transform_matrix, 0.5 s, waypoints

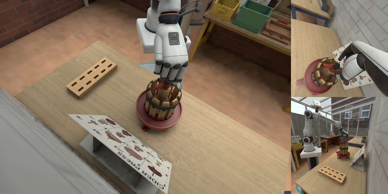R 173 578 324, 0 0 -100, 1 100 0, 30, tips 22 30 177, 21 103 178, 9 61 105, -14 58 94, -30 56 84. Base. Camera 383 941 783, -18 -51 -84, -98 20 8
matrix: -1.000 0.006 -0.001 0.173 0.006 1.000 -0.001 0.578 0.001 -0.001 -1.000 0.324; gripper: 0.030; thumb: 0.022 0.030 0.177; index: 0.021 0.103 0.178; middle: 0.009 0.061 0.105; ring: -0.014 0.058 0.094; little: -0.030 0.056 0.084
base: 0.000 0.000 0.000

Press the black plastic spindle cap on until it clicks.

matrix: -1.000 0.004 -0.001 0.164 0.004 1.000 -0.003 0.550 0.001 -0.003 -1.000 0.402; gripper: 0.037; thumb: 0.022 0.025 0.177; index: 0.021 0.107 0.178; middle: 0.009 0.061 0.106; ring: -0.014 0.058 0.093
